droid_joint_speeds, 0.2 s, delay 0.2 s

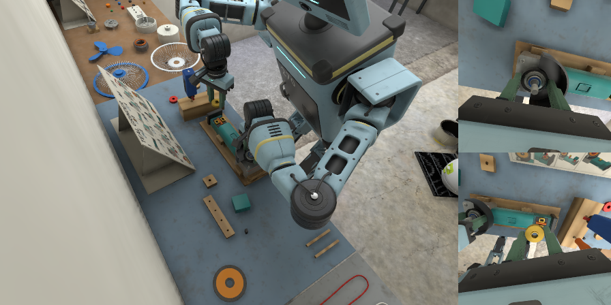R joints 121 28 -87 120 98 -92 62, 381 -73 204, 0 0 -100, 50 -86 0, 36. L joints 102 36 -90 134 -102 92 -74, 323 113 95, 0 0 -100, 14 -99 0, 53. Torso joints 426. Base. Camera 633 588 861, -25 -54 -81, -92 39 3

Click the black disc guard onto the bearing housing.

[0.00, 0.00, 0.00, 0.00, 0.00, 0.00, 0.00, 0.76, 0.01, 0.00, 0.01, 0.00, 0.02, 0.01, 0.00, 0.42, 0.000, 0.000, 0.000, 0.00]
